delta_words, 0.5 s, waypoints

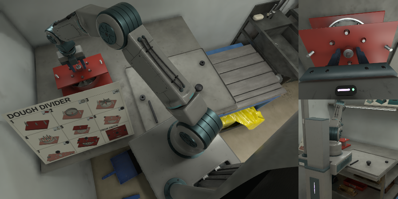R -348 698 513, 0 100 0, 91 0 41, 46. Base. Camera 809, 2 90 43, 100 -2 0

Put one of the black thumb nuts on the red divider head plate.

R right 26 up 52 away 3 tipaway 0 B500500500
